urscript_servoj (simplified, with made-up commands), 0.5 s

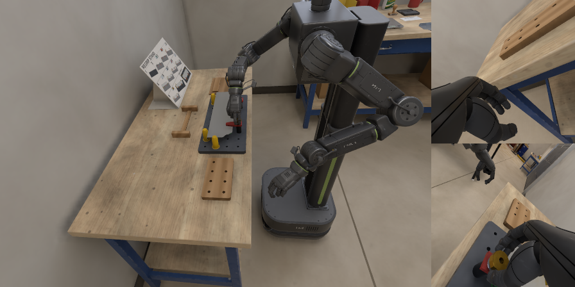R joints 50 19 -77 112 54 -65 0, 347 101 940, -1 -1 -100, 9 100 -1, 27, tips 13 17 105, 20 57 106, 5 57 106, -9 36 47, -19 36 43. L joints -61 8 31 130 14 -31 23, 193 424 847, 14 9 -99, -85 -50 -17, 22, tips 13 -22 104, 20 -57 105, 5 -57 105, -8 -34 55, -18 -33 50. Torso joints 807. Base. Camera 278 945 1593, 16 -72 -68, -99 -12 -11
right: servoj([0.8658, 0.3244, -1.3473, 1.9472, 0.9408, -1.1333, -0.0003])
right: rq_move(170)
right: set_thumb([0.013, 0.017, 0.105])
right: set_index([0.020, 0.057, 0.106])
right: set_middle([0.005, 0.057, 0.106])
right: set_ring([-0.009, 0.036, 0.047])
right: set_little([-0.019, 0.036, 0.043])
left: servoj([-1.0588, 0.1428, 0.5427, 2.2636, 0.2450, -0.5462, 0.4069])
left: rq_move(185)
left: set_thumb([0.013, -0.022, 0.104])
left: set_index([0.020, -0.057, 0.105])
left: set_middle([0.005, -0.057, 0.105])
left: set_ring([-0.008, -0.034, 0.055])
left: set_little([-0.018, -0.033, 0.050])
set_torso([0.807])
set_base([0.000, 0.000, 0.0000])

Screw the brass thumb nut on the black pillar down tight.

right: rq_move(111)
right: set_thumb([0.013, 0.011, 0.104])
right: set_index([0.020, 0.068, 0.105])
right: set_middle([0.005, 0.069, 0.105])
right: set_ring([-0.009, 0.033, 0.053])
right: set_little([-0.018, 0.033, 0.048])
left: rq_move(186)
left: set_thumb([0.013, -0.022, 0.105])
left: set_index([0.020, -0.056, 0.105])
left: set_middle([0.005, -0.057, 0.106])
left: set_ring([-0.009, -0.034, 0.055])
left: set_little([-0.018, -0.033, 0.049])
set_base([0.000, 0.000, -0.0001])
